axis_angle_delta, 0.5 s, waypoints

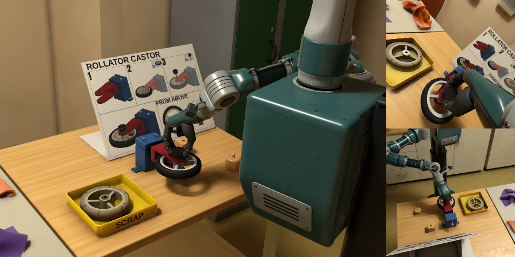R 478 -186 933, 0 0 -100, 100 10 0, 25, tips 15 27 124, 25 67 126, 6 66 125, -10 43 56, -22 42 51. Base. Camera -225 675 1538, 55 -71 -44, -78 -63 5

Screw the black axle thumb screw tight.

position: 0.0 0.1 0.1; rotation: -0.01 0.00 -1.00 61.7; gripper: 1.0; thumb: 0.4 2.3 -0.8; index: -0.3 -1.6 -0.5; middle: 0.0 -1.1 -0.4; ring: 0.0 0.0 0.0; little: 0.1 0.0 0.0
base: 0.0 0.0 0.0
